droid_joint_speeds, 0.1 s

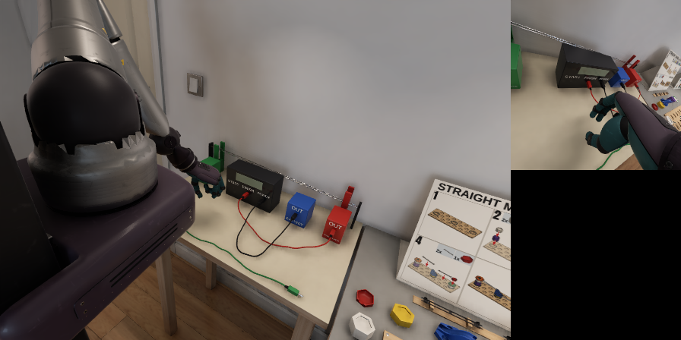R joints -56 64 -28 121 62 -14 31, 432 81 101, 7 6 -100, 67 -74 0, 27, tips 15 26 124, 24 67 126, 6 68 125, -10 40 66, -21 39 60. Torso joints 856. Base. Camera -133 -303 582, 81 32 -49, 42 -90 10

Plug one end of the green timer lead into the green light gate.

[0.24, -0.10, 0.53, 0.33, -1.06, -0.78, 0.16, 0.72, 0.000, 0.000, 0.000, 0.000, 0.000, 0.000, 0.000, 0.000, 0.000, 0.000, 0.000, 0.000, 0.000, 0.000, 0.000, -0.001, 0.000, 0.000, 0.00]
